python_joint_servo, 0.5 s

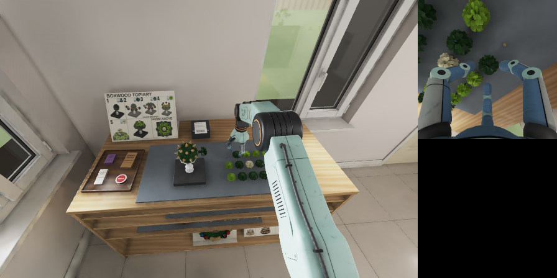R joints 17 56 57 2 59 -13, 613 -192 853, 0 0 -100, 100 -9 0, 51, tips 0 -33 147, 29 16 147, -30 17 147. Torso joints 269. Base. Head -20 42. Camera 52 182 1526, 70 -25 -67, -34 -94 0
arm.servo_j([0.292, 0.970, 0.999, 0.042, 1.034, -0.219])
arm.gripper.move(0.051)
arm.move_thumb(0.000, -0.033, 0.147)
arm.move_index(0.029, 0.016, 0.147)
arm.move_middle(-0.030, 0.017, 0.147)
torso.move(0.269)
base.move(0.000, 0.000, 0.000)
head.move(-0.349, 0.734)

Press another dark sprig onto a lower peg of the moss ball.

arm.servo_j([0.294, 0.998, 0.997, 0.054, 1.007, -0.229])
arm.move_index(0.028, 0.017, 0.147)
head.move(-0.346, 0.735)
